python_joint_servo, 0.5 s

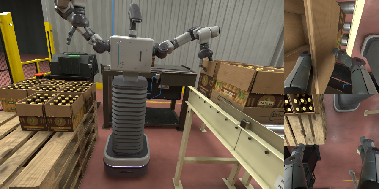R joints 1 133 22 108 -45 89 118, 395 -289 1276, 0 0 -100, 0 100 0, 126, tips 0 -75 146, 12 74 147, -12 74 147. L joints 43 126 -34 120 -81 88 -82, 308 547 1158, 0 34 -94, 0 -94 -34, 4, tips 0 11 146, 12 -10 147, -12 -10 147. Torso joints 290. Camera 1294 16 1289, -94 7 -33, 6 100 7
right.servo_j([0.014, 2.314, 0.377, 1.883, -0.787, 1.562, 2.055])
right.gripper.move(0.126)
right.move_thumb(0.000, -0.075, 0.146)
right.move_index(0.012, 0.074, 0.147)
right.move_middle(-0.012, 0.074, 0.147)
left.servo_j([0.753, 2.201, -0.590, 2.086, -1.408, 1.530, -1.431])
left.gripper.move(0.004)
left.move_thumb(0.000, 0.011, 0.146)
left.move_index(0.012, -0.010, 0.147)
left.move_middle(-0.012, -0.010, 0.147)
torso.move(0.290)

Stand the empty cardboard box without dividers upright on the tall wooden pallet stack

right.servo_j([0.015, 2.313, 0.377, 1.883, -0.788, 1.562, 2.055])
left.servo_j([0.756, 2.210, -0.551, 2.066, -1.381, 1.566, -1.452])
left.gripper.move(0.000)
left.move_thumb(0.000, -0.010, 0.134)
left.move_index(0.012, 0.008, 0.138)
left.move_middle(-0.012, 0.009, 0.138)
